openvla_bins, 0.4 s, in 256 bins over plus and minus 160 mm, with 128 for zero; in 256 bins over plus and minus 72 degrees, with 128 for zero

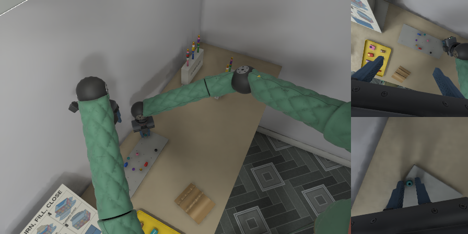R -165 95 1315, 2 60 80, 96 -24 16, 25. L -230 55 844, 2 60 80, 33 -76 56, 110. Base. Camera 1123, -2 -60 -80

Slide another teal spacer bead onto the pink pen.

128 127 128 128 128 128 25 128 128 128 128 128 128 255 128 128 128
